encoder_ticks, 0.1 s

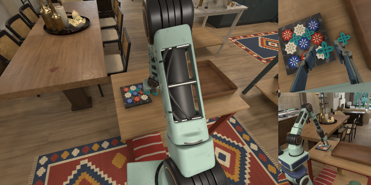R joints -13 40 -14 120 132 13 47, 572 23 100, 48 5 -88, 13 -99 1, 53. Torso joints 430. Base. Camera -3 129 763, 64 -5 -76, -8 -100 0
1901,2506,1892,3416,3546,2195,2587,53,430,0,0,2048

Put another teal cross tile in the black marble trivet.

1854,2543,1901,3373,3564,2183,2593,43,430,0,0,2048
